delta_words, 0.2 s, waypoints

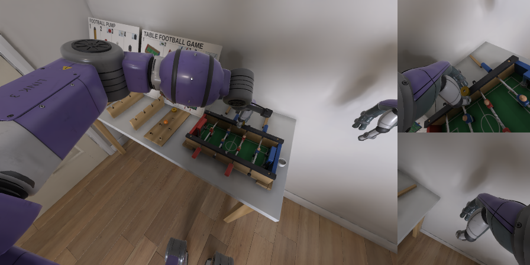R 488 307 250, 0 100 0, 50 0 87, 34, tips 15 22 124, 23 72 126, 6 72 126, -10 40 66. L 166 376 349, 0 100 -1, -58 -1 -81, 26, tips 15 -26 124, 24 -67 125, 6 -68 125, -10 -41 57. Base. Head 14 52. Camera 1237, 0 78 62, 100 0 0

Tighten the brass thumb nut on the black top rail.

R right 0 close 1t500501500i500500499m500500499r500500499 L right 1 ccw 29 open 1t500500500m500500500r500501506 B500500500
